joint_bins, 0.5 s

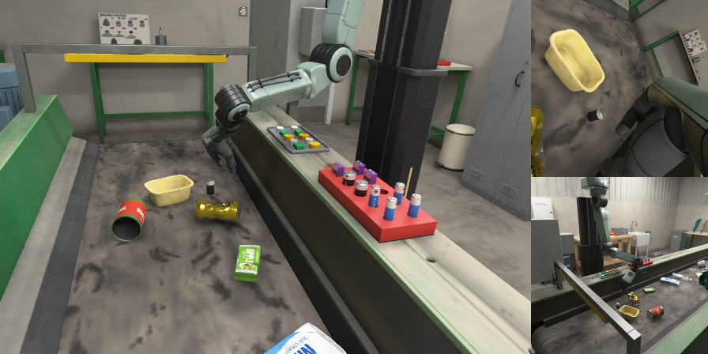R joints -20 6 78 -38 -100 78, 452 7 141, -34 -14 -93, 40 -91 -1, 23, tips 19 27 149, 20 85 150, 8 53 89, -13 48 80. Torso joints 827. Base. Camera 681 1051 590, -30 -86 -41, -95 30 5

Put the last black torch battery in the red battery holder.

169 149 80 134 146 166 51 128 128 128 128 128 128 128 128 128 128 128 128 128 128 128 128
